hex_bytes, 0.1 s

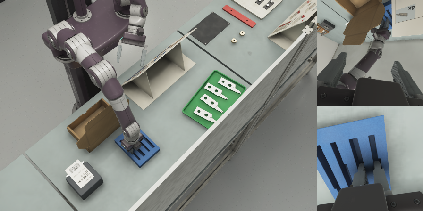R -65 1548 631, 1 100 0, -72 1 -70, 18. L -78 1229 908, -16 61 -78, 98 18 -6, 94. Base. Camera 1578, 3 87 49, 100 -4 0

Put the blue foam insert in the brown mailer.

8027FB802800800800DC67FB7F9802800800800677800800800
